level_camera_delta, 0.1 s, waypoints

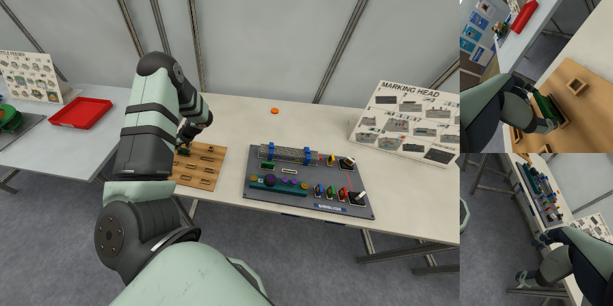R 543 471 -182, 0 100 0, -26 0 97, 51, tips 12 8 104, 20 71 105, 5 71 105, -8 34 56. L -226 600 500, 0 100 0, 97 0 -23, 36, tips 13 -7 105, 13 -73 105, 5 -37 62, -8 -34 55. Base. Head 40 52. Camera 654, 0 78 62, 100 0 0

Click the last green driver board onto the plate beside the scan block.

R500500500500500500499t500499500i500500500m500500500r500500500 L500500500500500500484t501483499i501517499m500500495r500500497 B499500500 E498500
